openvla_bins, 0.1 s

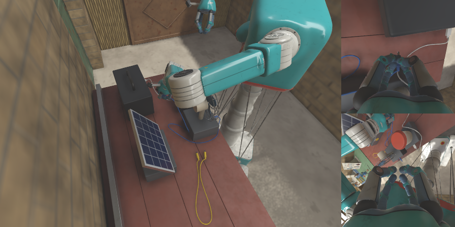R 149 -380 854, -12 92 36, 91 -5 42, 13, tips 0 -14 123, 13 0 123, 0 13 123, -14 0 123. L -49 -93 982, -30 42 85, -82 -58 0, 1, tips 0 2 120, 6 0 122, 0 -12 121, -13 0 121. Base. Camera 848, -1 -60 -80

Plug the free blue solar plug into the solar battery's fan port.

128 128 128 128 128 128 27 128 128 128 128 128 128 128 128 128 128 128 128 123 114 143 114 115 130 0 128 127 127 127 128 126 128 129 126 129 128 126 128 128 128
